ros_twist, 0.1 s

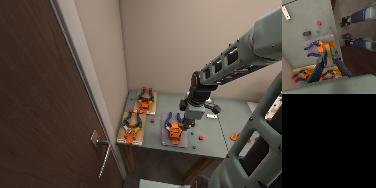R 364 -13 960, 0 0 -100, -100 0 0, 14. Base. Camera -1 146 1536, 68 10 -73, 14 -99 0

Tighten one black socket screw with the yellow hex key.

twist: {linear: {x: -0.007, y: -0.001, z: -0.007}, angular: {x: 0.00, y: 0.00, z: 0.00}}
gripper: {position: 0.000}
cmd_vel: {linear: {x: 0.000, y: 0.000}, angular: {z: 0.00}}
